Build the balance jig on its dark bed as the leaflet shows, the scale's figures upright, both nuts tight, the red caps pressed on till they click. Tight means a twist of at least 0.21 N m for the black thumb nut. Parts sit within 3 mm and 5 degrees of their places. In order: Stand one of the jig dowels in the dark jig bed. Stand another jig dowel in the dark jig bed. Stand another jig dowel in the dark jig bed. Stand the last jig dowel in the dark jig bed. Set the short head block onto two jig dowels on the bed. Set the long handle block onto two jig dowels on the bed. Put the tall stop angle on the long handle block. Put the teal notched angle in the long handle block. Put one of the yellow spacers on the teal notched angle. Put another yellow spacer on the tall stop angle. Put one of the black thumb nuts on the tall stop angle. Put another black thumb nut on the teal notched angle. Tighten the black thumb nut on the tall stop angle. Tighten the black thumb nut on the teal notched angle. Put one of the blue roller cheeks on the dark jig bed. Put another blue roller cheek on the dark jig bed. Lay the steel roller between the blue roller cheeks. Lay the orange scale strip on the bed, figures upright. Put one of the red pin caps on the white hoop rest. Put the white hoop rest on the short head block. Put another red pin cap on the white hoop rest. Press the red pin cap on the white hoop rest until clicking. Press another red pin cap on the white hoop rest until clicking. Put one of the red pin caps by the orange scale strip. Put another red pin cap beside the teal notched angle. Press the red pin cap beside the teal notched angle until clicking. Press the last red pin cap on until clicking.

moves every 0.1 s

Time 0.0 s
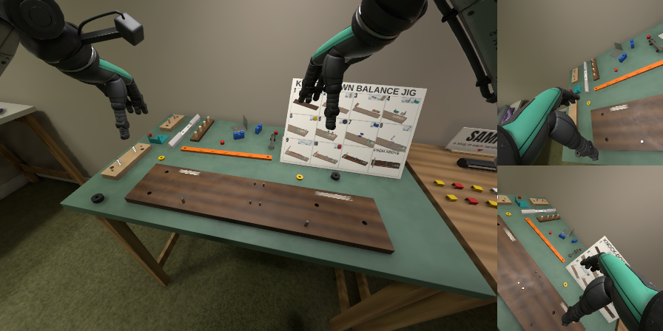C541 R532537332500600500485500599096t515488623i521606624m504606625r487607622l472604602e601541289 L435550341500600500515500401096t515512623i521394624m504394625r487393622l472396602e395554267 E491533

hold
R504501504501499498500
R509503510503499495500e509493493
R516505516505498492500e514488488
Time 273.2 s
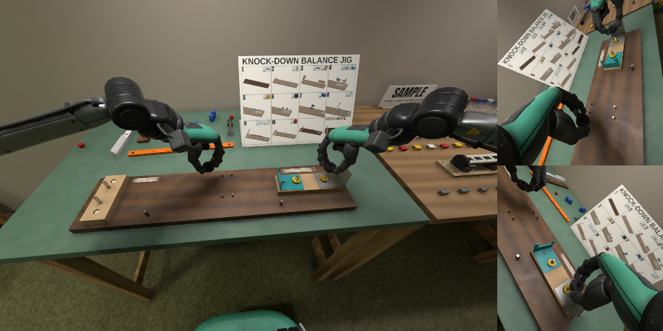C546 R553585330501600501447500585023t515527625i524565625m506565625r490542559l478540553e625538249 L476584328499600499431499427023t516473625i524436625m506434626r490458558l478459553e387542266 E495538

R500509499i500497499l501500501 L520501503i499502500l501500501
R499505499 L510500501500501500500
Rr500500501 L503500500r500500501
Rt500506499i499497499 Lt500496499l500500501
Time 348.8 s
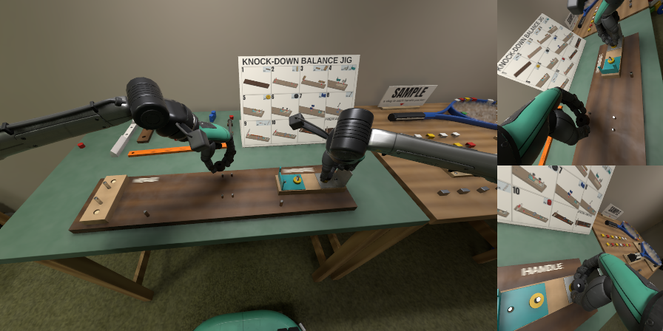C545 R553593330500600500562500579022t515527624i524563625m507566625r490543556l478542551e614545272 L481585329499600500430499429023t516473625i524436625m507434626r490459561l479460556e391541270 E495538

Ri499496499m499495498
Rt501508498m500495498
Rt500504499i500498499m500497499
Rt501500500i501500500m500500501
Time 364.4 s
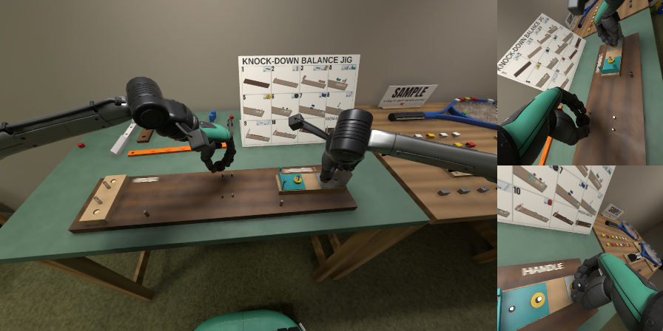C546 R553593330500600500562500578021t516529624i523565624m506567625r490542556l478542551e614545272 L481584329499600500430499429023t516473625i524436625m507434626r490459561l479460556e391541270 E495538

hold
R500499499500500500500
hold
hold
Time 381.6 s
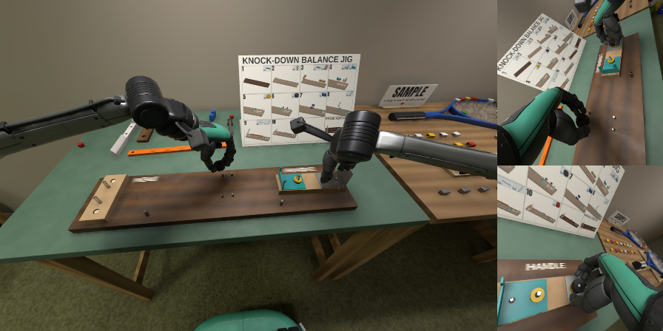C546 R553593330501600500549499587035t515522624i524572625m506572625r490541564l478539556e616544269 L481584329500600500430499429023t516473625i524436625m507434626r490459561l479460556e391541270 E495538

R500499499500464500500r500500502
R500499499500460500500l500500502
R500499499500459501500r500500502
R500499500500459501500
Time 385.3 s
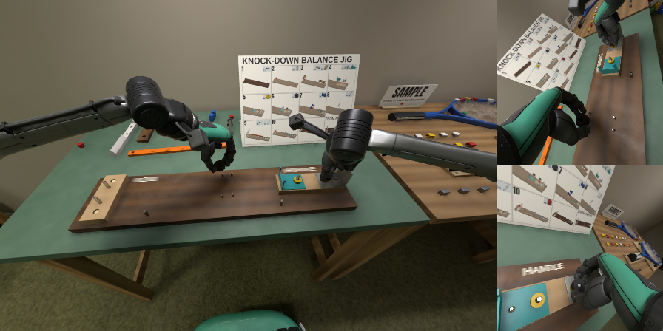C546 R553593330500600501562500578021t515529624i524564625m506567625r489543556l478542551e614545272 L481584329499600500430499429023t516473625i524436625m507434626r490459561l479460556e391541270 E495538

Rt500499500i500500499m501500500
Rt500498500i500501500m500501500
Rt500498500i500502500m500502500
Rt500498500i500502500m500502500
Rt500497500i500503500m500503500
Rt500497500i500503500m500503500
Rt500497500i500503500r500499502l500499501
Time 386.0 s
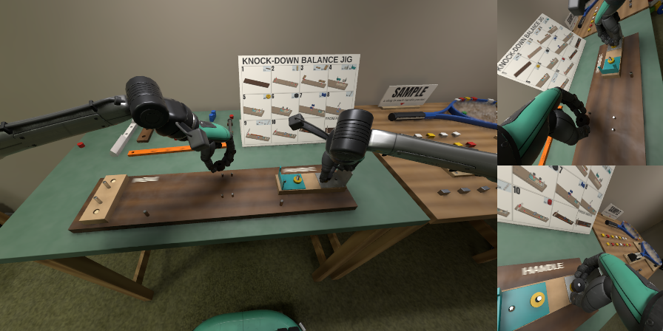C546 R553593330500600501562500578031t515524624i524568625m507571625r489543556l478542551e614545272 L481584329499600500430499429023t516473625i524436625m507434626r490459561l479460556e391541270 E495538

Ri500503500r500498503l500498503
Rt500498500r500499503l501498506
R500499500500494499500i500502501r500499506l500499504
R500499500500483499500l500500502
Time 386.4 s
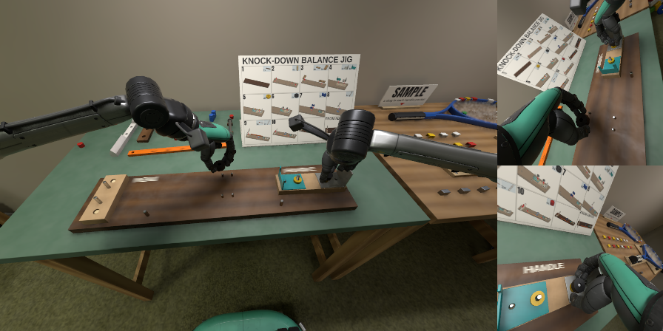C546 R553593330500600501559499580034t515522624i524571625m507572625r490541560l478540556e615545271 L481584329500600500430499429023t516473625i524436625m507434626r490459561l479460556e391541270 E495538

R500500500500472500500r500500504l500500502
R500500499500464501500r500500502
R500499499500461500500r500500502
R500499499500459500500l501500501
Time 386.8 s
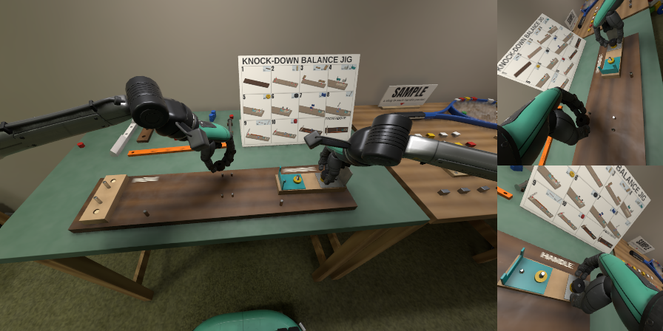C546 R553593330501600500516500599035t515522624i524572626m507572625r490541564l478540558e621542260 L481584329500600500430499429023t516473625i524436625m507434626r490459561l479460556e391541270 E495538

R500499500500459501500l501500501
R500499500501459501500r500499501
R500499500501462501500l500499501
R501500500500467501500
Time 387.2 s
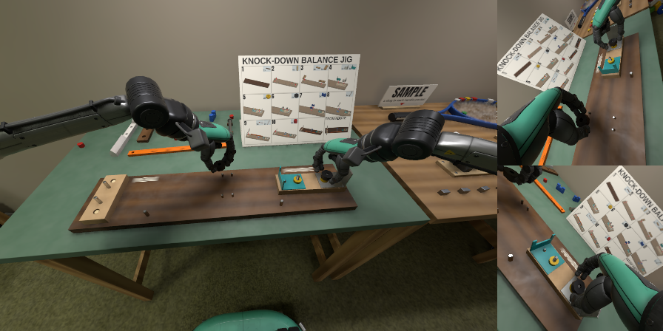C546 R553593330501600500454500589035t515522624i524572626m507572625r490540566l479539559e625539250 L481584329500600500430499429023t516473625i524436625m507434626r490459561l479460556e391541270 E495538

R500500500500476501500
hold
R500499500
R500499500500500500500
Rt500502500i500498500m500499500
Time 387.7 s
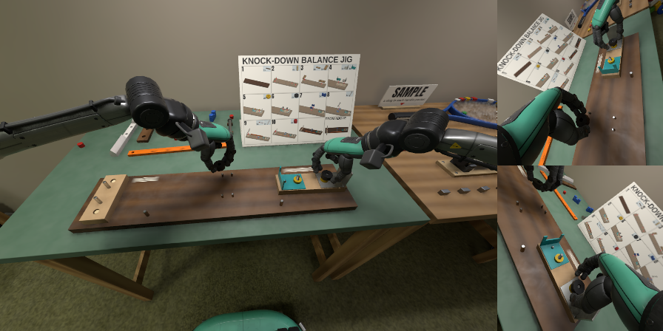C546 R553593330500600501440500580035t515522624i524572626m507572625r490540566l478539559e625539249 L481584329500600500430499429023t516473625i524436625m507434626r490459561l479460556e391541270 E495538

Rt501506499i499496499m500497499r500501498l501501498
Rt500501500i500498500m500499500r501500500l501500500
Rt501507499i499496499m500496499r500500499l500500499
Rt501513497i499494498m499494498r500500497l500500498
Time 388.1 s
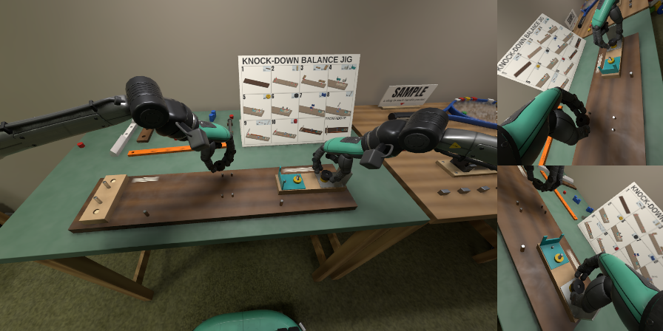C546 R553593330500600500440500580028t515525624i523568625m507569625r490540565l479539559e625539249 L481584329499600500430499429023t516473625i524436625m507434626r490459561l479460556e391541270 E495538

Rt502518496i499491498m499492498r500500497
Rt501515496r500500497l501501497
Rt501515496i500493499m500492498r500500497
R500500500500501500500t501516496m500491498l501501498
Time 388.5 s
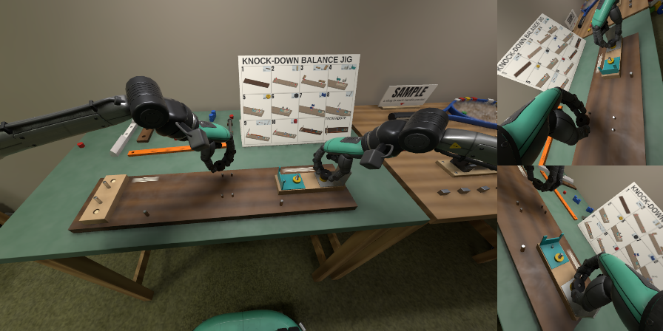C546 R553593330500600501441500580021t515529623i523564624m506567624r490540561l479540555e625539249 L481584329499600500430499429023t516473625i524436625m507434626r490459561l479460556e391541270 E495538

R500500500500509500500i499493498r500500497l500500498
R500500500500519500500t502517495i499492498m500491497r500501497l500500498
R500500500500527500500i499493498l500500498
R500500500500531500500t503516496r500501498l500501498
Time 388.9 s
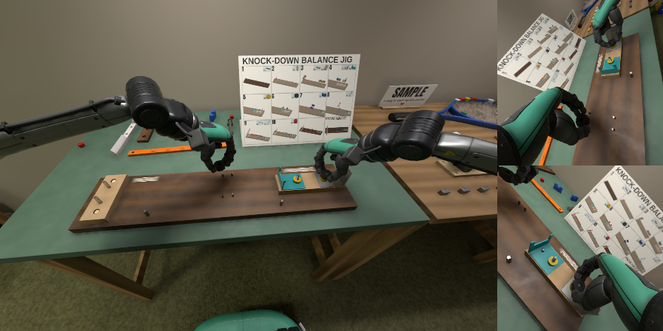C546 R553593330500600501466500594021t514529624i524564625m507567625r490541558l479540553e625539250 L481584329500600500430499429023t516473625i524436625m507434626r490459561l479460556e391541270 E495538

R500500500500533500500t503515496i499494499m499491497r500501498
R500500500500533500500t503514496e493503520
R500500500500533500500t503513496i499495499m499492497r500501499l500501499e491503524
R501500500500534500500t504512497i499496499m500493498r499501499
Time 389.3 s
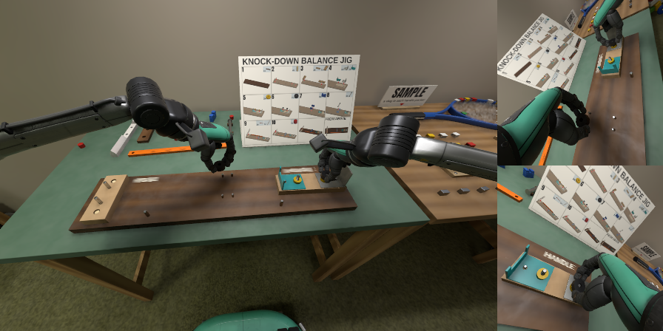C545 R553593330500600501514499599021t513529624i524563625m506567625r490542557l478541551e623541257 L481584329499600500430499429023t516473625i524436625m507434626r490459561l479460556e391541270 E495538

R501500500500534500500t504511497i499497499m500494498
R501500501499533500500t505510498i499498499
R501500500499529500500t506509498
R501500500500524499500r500501500
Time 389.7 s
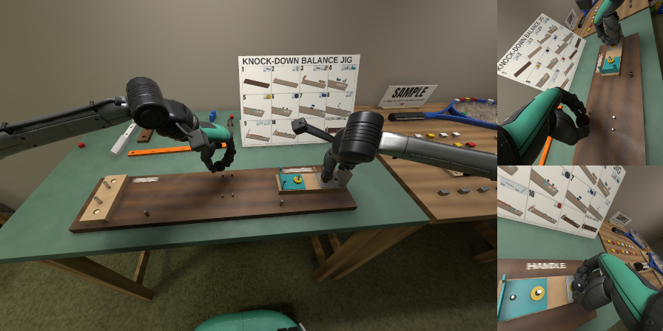C546 R553593330500600501555500584022t512528624i524563625m507568625r490542556l478542551e617544268 L481585329499600500430499429023t516473625i524436625m507434626r490459561l479460556e391541270 E495538

R500500500500515499500t508510498
hold
R501500499
Rt502510497i499497499m499492497
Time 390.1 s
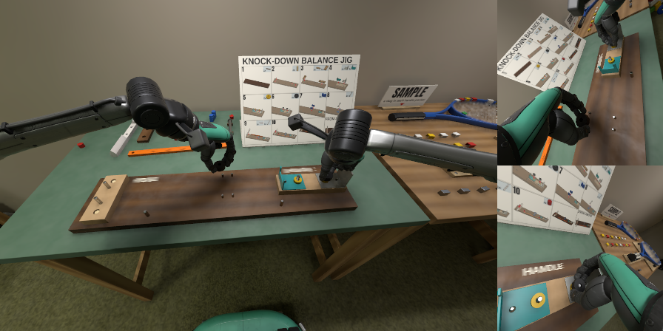C546 R553593330500600501562499578021t517529624i523563624m507568625r490543556l478542551e614545272 L481584329500600500430499429023t516473625i524436625m507434626r490459561l479460556e391541270 E495538

Rt501507498i499498500m499494498
Rt500502500i500499500m500498500
Rt500499500i500501500m501501500
Rt500499500i500502500m501502500
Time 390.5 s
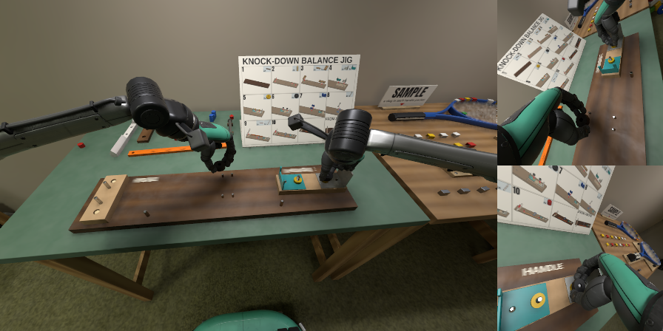C546 R553593330500600501562499578023t517528624i524563625m507569625r490543556l478542551e614545272 L481585329500600500430499429023t516473625i524436625m507434626r490459561l479460556e391541270 E495538

Rt500498500i500503500m500502500
Rt500498500i500503500m500502500
Rt500496500i500504500m500503500
Rm500502500
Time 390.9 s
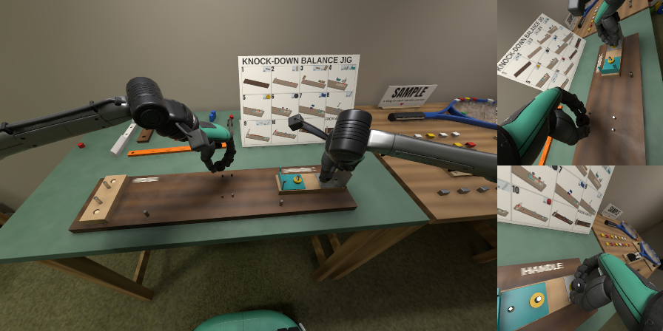C545 R553593330501600500562499578028t517526624i524567625m507571625r490543556l478542551e614545272 L481584329499600500430499429023t516473625i524436625m507434626r490459561l479460556e391541270 E495538

Rt500497500
Rt499498500i500502500r500500503l500499501
R500500500500498500500t499498500i500502500r500498506l501498505
R500500500500488500500i500502500r500499504l500498504
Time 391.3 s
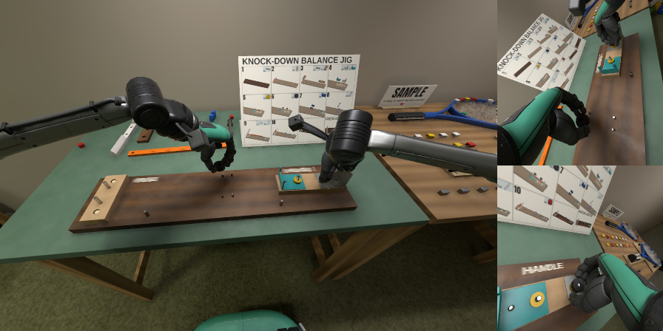C545 R553593330501600500561499579033t516523624i524570625m507572625r490542559l478541552e614545272 L481584329500600500430499429023t516473625i524436625m507434626r490459561l479460556e391541270 E495538

R499500500500477500500t499499500r500498506l501498506
R500499499500468500500
R500499499500462500500i500501500r500498503l501500504
R500499499500460501500r500500502l500500502
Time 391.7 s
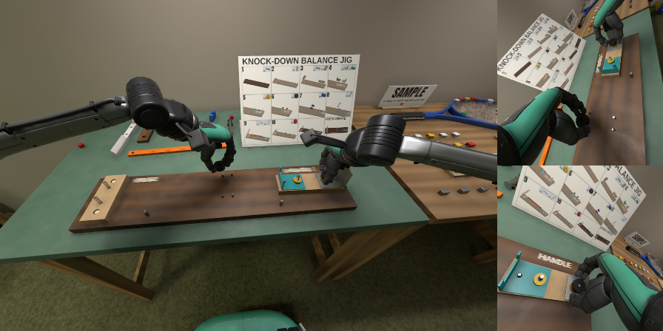C545 R553593330501600500516500599035t516522624i524572625m507572625r490540565l479539559e620542261 L481584329500600500430499429023t516473625i524436625m507434626r490459561l479460556e391541270 E495538

R500499500500459501500
R500499500501459501500r500500501
R500499500501460501500
R500499500500464501500
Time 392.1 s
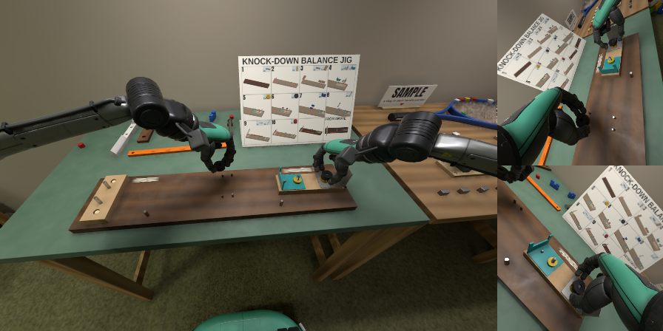C545 R552593330501600500465500594035t515522624i524572625m507572625r490540566l479539559e625539250 L481584329500600500430499429023t516473625i524436625m507434626r490459561l479460556e391541270 E495538

R500499500500471501500
R500499501500483501500
hold
R500500500500499500500
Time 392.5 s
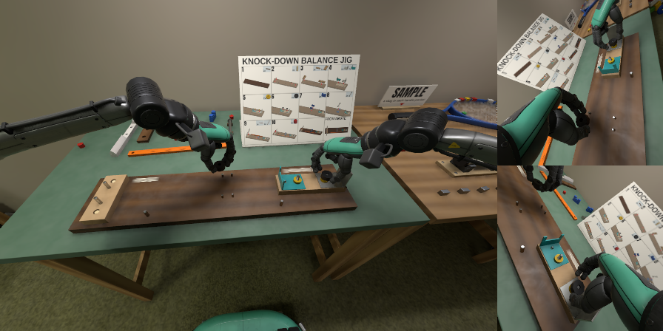C546 R552593330500600500441500580035t515522624i524572625m507572625r490540566l479539559e625539249 L481584329499600500430499429023t516473625i524436625m507434626r490459561l479460556e391541270 E495538

Rt500501500i500499500m500499500
Rt500504499m500498499
Rt500502500m500498500
Rt499504500i500497500m500495500
Rt499498501i500497501
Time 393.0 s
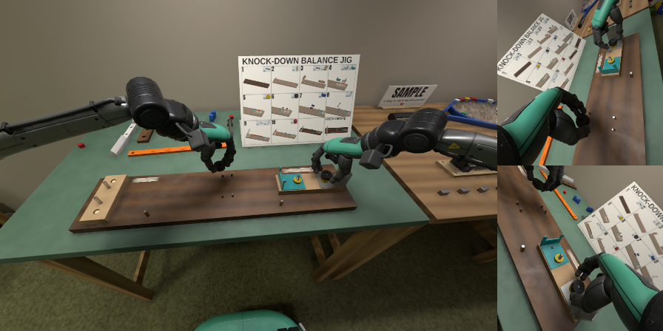C545 R553593330500600500441500580031t515523624i524571625m507569625r490540566l479539559e625539249 L481584329499600500430499429023t516473625i524436625m507434626r490459561l479460556e391541270 E495538

Ri500497500m500495500
Rt500498500i500496500
Rt500506499i500498500
Rt501514497i499496499m499496498r500501498l500501498
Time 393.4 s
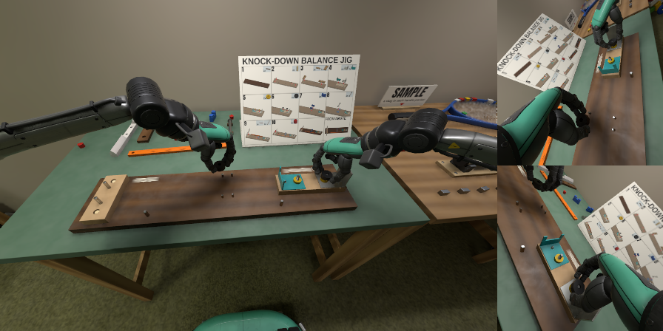C545 R552593330500600500441500580028t515523624i524566625m507565625r490540566l479539559e625539249 L481584329500600500430499429023t516473625i524436625m507434626r490459561l479460556e391541270 E495538

Rt502520495i499494498m499493497r500500497l501500497
R500499500500501500500t501514497i499496499m499494498l501501497
R500499500500509500500t501512497i500496499m500491497r500500497l501501497
R500499500500519500500t501512497r500500497l501500498
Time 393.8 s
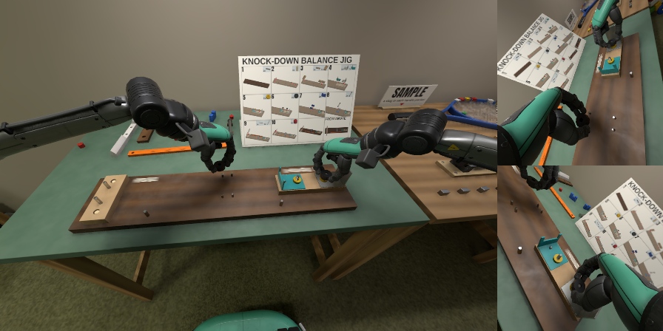C545 R552593330500600500445500583022t515528624i523564624m506566625r490540563l479540556e625539249 L481584329499600500430499429023t516473625i524436625m507434626r490459561l479460556e391541270 E495538

R500500500500527500500t502513497i500496499m500490497l500500498
R500500500501531500500r500500497l500500498
R501499500500533500500t505515496i499496499m499489496l500500498
R501500500500533500500r500501497l500501498e493503520
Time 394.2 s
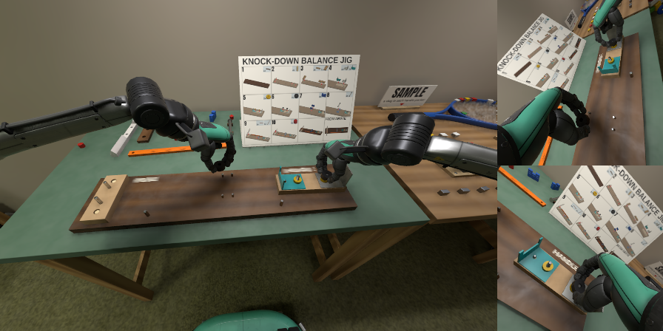C545 R553593330500600500484500599021t511527624i524562624m507566626r490540559l479540554e624540252 L481584329500600500430499429023t516473625i524436625m507434626r490459561l479460556e391541270 E495538

R500500501500534500500t508514497i499498500m499491497l500501498
R500499501500534500500t509512498i499500500r500501498
R500499500500534500500t511511498m499492497l500501499
R500500500499533500500t512509499m499493498r500501499l500501499
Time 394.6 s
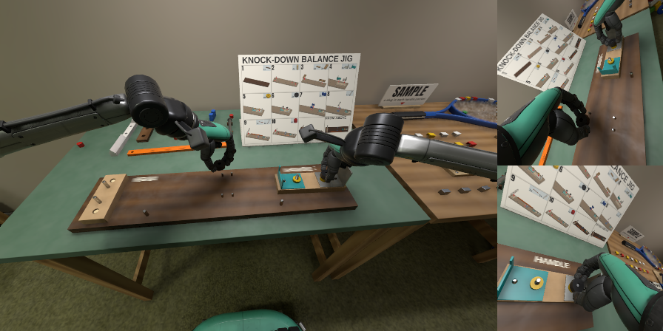C546 R553593330500600501537499593022t511527624i523565625m506564625r490541557l478541551e620541262 L481584329499600500430499429023t516473625i524436625m507434626r490459561l479460556e391541270 E495538

R499500500499530500500t510508498
R498500500499524499500t508507499i499497500m500496499r500502499
R498500500500514499500t508506499i499497499m500498499
R498500500499506500500i499495499r500501500l500500501
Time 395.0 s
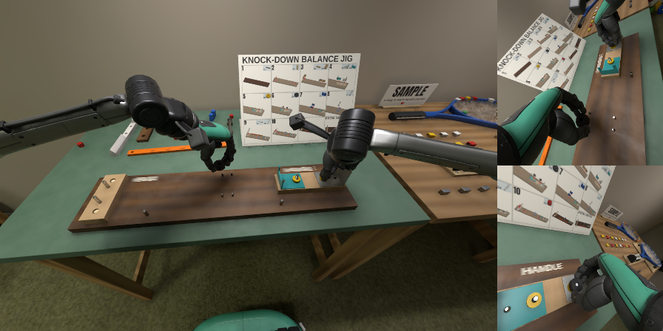C546 R553592330501600501561499579022t514527624i523566625m506563625r490543556l478542551e615544271 L481584329499600500430499429023t516473625i524436625m507434626r490459561l479460556e391541270 E495538

Rr500500501
hold
Rt505507499m500496499
Rt503505499i500496499m500497499
Rt501502500i500499500m500499500
Rt500499500i500501500m500501500
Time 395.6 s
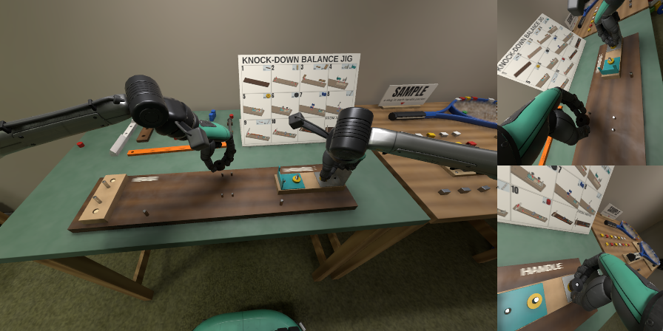C546 R553592330501600500563499578023t515527624i523566625m506564625r490543557l478542552e614544272 L481584329499600500430499429023t516473625i524436625m507434626r490459561l479460556e391541270 E495538

Rt500498500
Rt500498500i500502500m500502500
Rt500497500i500502500m500503500
Rt500496500i500505500m500507500r500499501l500499501
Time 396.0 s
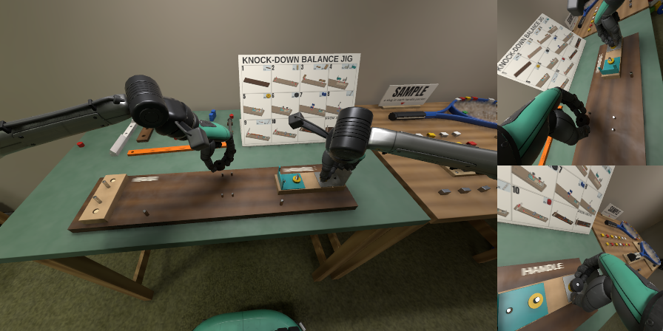C546 R553593330500600500562500578029t514524624i523569626m506567626r490543557l478542552e614544272 L481584329499600500430499429023t516473625i524436625m507434626r490459561l479460556e391541270 E495538

Ri500503500m500507499r500498504l500498503
Rt501498500m500506499r500500504l500500503
Rm501504500r500499504l501499505
R501500500500498500500l500500503
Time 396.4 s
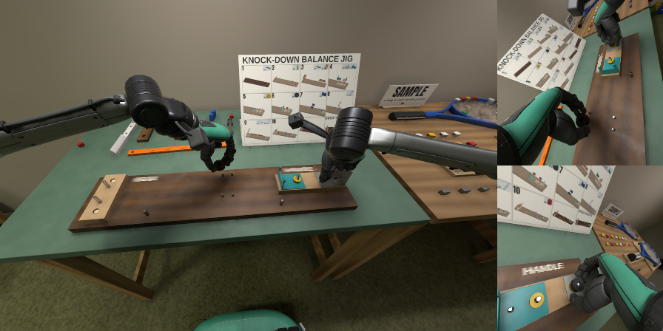C546 R553593330500600500562500578036t515522624i523572626m506573625r490542561l478541555e614544272 L481584329500600500430499429023t516473625i524436625m507434626r490459561l479460556e391541270 E495538

R501500500500487500500r500500502
R500500499500475500500m500499500r500500502l500500502
R500500499500464500500m500498500
R500500499500458500500r500499503l501499502
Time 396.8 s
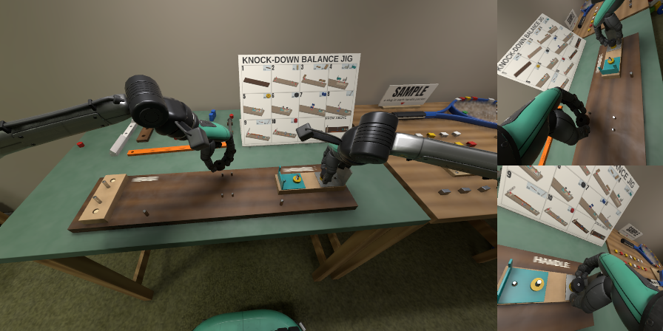C546 R553593330501600500534500594036t515522624i523572626m507574625r490541564l478540558e619542264 L481584329500600500430499429023t516473625i524436625m507434626r490459561l479460556e391541270 E495538

R500499499500455501500
R500499499501456501500
R500499500501461501500
R500499500501467501500
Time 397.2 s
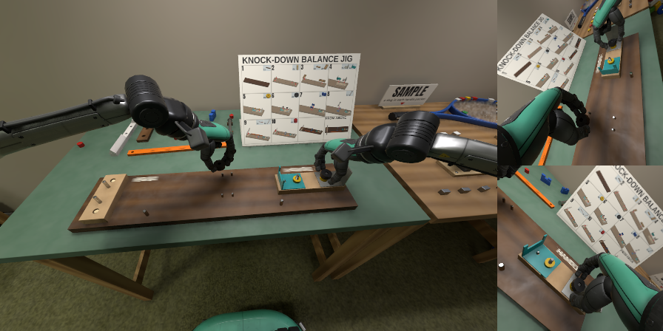C546 R553593330501600500468500595035t515521624i523572626m507573625r490540566l479539560e625539251 L481584329500600500430499429023t516473625i524436625m507434626r490459561l479460556e391541270 E495538

R500499501501480501500
hold
hold
hold
R501500500t500503500i500498500m499499500
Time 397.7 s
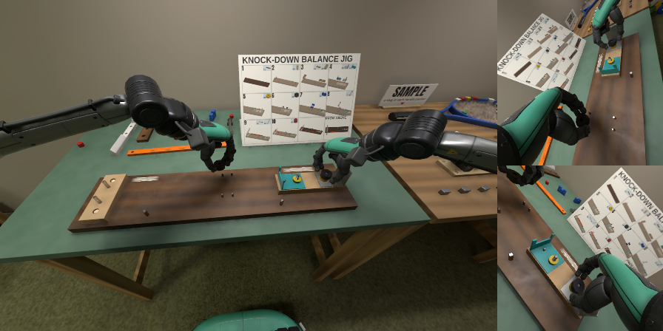C546 R553593330500600501457499590035t515521624i523572626m507573625r490540566l479539560e625539249 L481584329500600500430499429023t516473625i524436625m507434626r490459561l479460556e391541270 E495538

R502501501t500508499i500496499m499496499r500500498l500500499
Rt500505500i500495500m500495500r499500500l500499500
Rt500504500i500495500
Rt500498500m500496500r500500501l500500501
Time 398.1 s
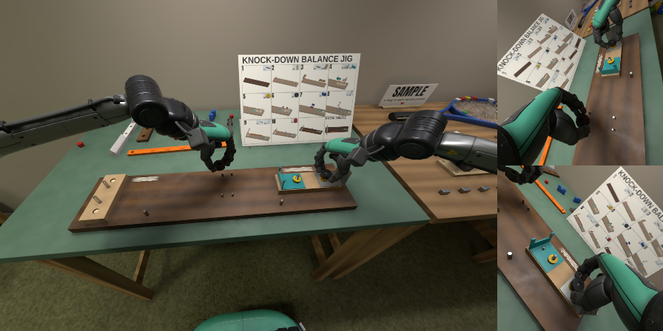C546 R553593330500600501457499590026t515526624i523567625m506568625r490540565l479539559e625539249 L481584329499600500430499429023t516473625i524436625m507434626r490459561l479460556e391541270 E495538

Rm500495500
Ri500500499
Rt500504499i500497499m500499499
Rt501516496i499492498m500495497r500500498l500500498
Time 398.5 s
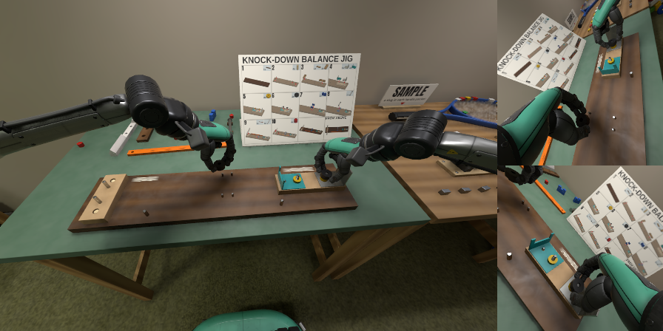C546 R553593330500600501457499590026t515524624i523566625m506565625r490540566l478539560e625539249 L481584329500600500430499429023t516473625i524436625m507434626r490459561l479460556e391541270 E495538

Rt502521494i499490497m499492496r500500497l501500497
Rt502519495
Ri499490497r500500497l501501497
R500499500499501500500r500500497
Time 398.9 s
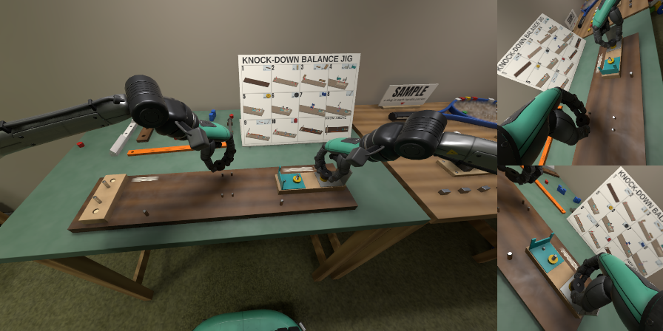C546 R553593330500600501457499590022t515527624i524564625m506565624r490540563l479539557e625539249 L481584329499600500430499429023t516473625i524436625m507434626r490459561l479460556e391541270 E495538

R500499500499508500500l501500498
R500499500500515500500r500500497l500500498
R500500499500518500500
R500500500500518500500i498492498r500501497l500500498
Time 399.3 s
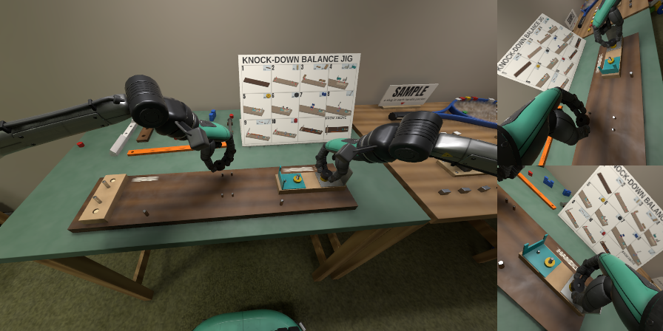C546 R553593330500600500473500596022t513527624i524563625m506565624r490540559l479540554e625539251 L481584329499600500430499429023t516473625i524436625m507434626r490459561l479460556e391541270 E495538

R500499500500511500500t505519495i498491498m500491497l500501498
Rt507522493i498491497m500489496l500501498
R500500500500501499500t508525492i498490497m500488496r499501498
Rt508526491i498489496m499487495l500501499
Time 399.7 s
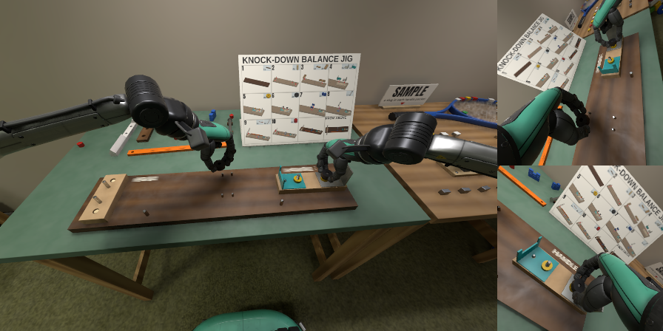C546 R553593330500600500483500598021t511527624i523562625m506565625r491541557l479541552e624540252 L481584329500600500430499429023t516473625i524436625m507434626r490459561l479460556e391541270 E495538

Rt509527491r499501499l500501499
Rr500502499
hold
Rt510526491m500488495
R501500501t510525491
Rt510524492i498490497m500489496
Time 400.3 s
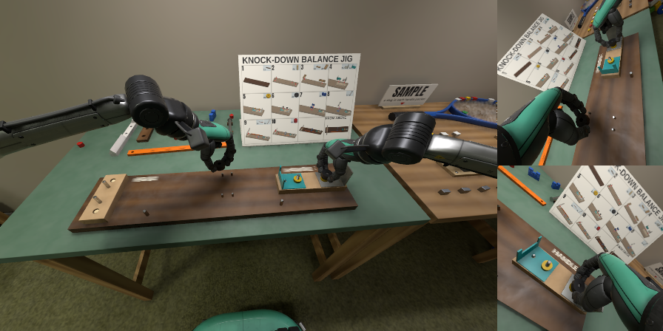C546 R553593330500600500483500598021t512527624i523562625m506565625r490543556l478542551e624540252 L481584329500600500430499429023t516473625i524436625m507434626r490459561l479460556e391541270 E495538

hold
hold
R500500501500509500500t510523493
R500500501500516500500i499490497m499490496
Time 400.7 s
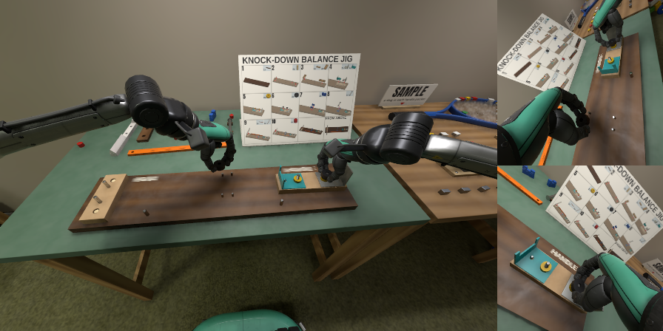C546 R553593330500600500487500599021t512527624i523562625m507565625r490543556l478542551e624540253 L481584329500600500430499429023t516473625i524436625m507434626r490459561l479460556e391541270 E495538

R500500501501519500500t510522493i499491497e495500513
R501500501500519500500
R501500501500512500500t511521493
R501500501500505500500
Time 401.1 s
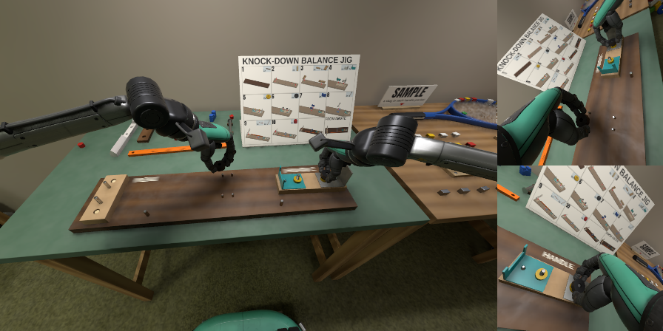C545 R553594331500600501510499600020t512528624i524561625m506565625r490543556l478542551e622541258 L481584329500600500430499429023t516473625i524436625m507434626r490459561l479460556e391541270 E495538

hold
hold
Rt513521493i497492497
R501500501500504500500
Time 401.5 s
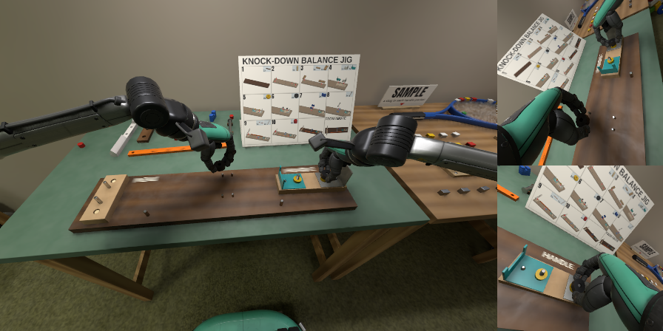C545 R553594331500600501510499599020t512528624i524561625m506565625r490543556l478542551e622541258 L481584329500600500430499429023t516473625i524436625m507434626r490459561l479460556e391541270 E495538

R501500501500508500500
R501500501500512500500t513522493
R501500501500513500500
R501500501500510500500t514523492i498491496
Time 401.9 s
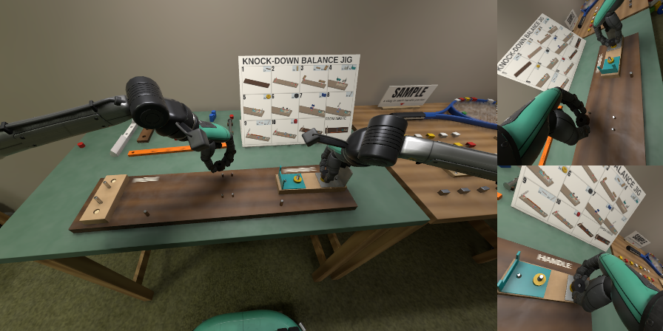C545 R553594331500600501523500597021t512528624i524561625m506565625r490543556l478542551e621542261 L481584329500600500430499429023t516473625i524436625m507434626r490459561l479460556e391541270 E495538

R501500500500506500500
hold
Rt514524492i497490497m500489496
Rt514526491m500488496
Rt508513497i498495499m500494498
